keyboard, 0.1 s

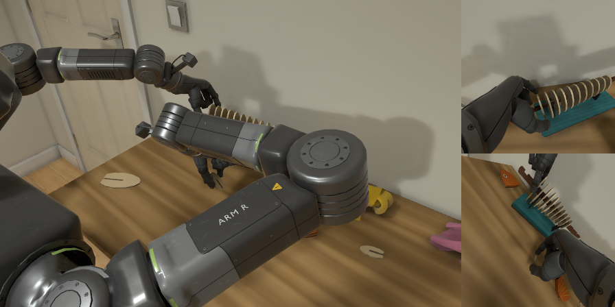R -54 532 641, 13 99 -6, 44 -1 90, 13, tips 15 27 125, 15 65 125, 6 44 69, -10 41 62, -21 40 56. L -71 491 863, 38 90 -19, -44 0 -90, 43, tips 15 -7 124, 15 -87 125, 6 -43 74, -10 -40 66, -22 -39 60. Base. Camera 604, -2 59 81, 100 4 0

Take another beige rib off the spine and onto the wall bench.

R> a2 f1 x13 L> f1 s1
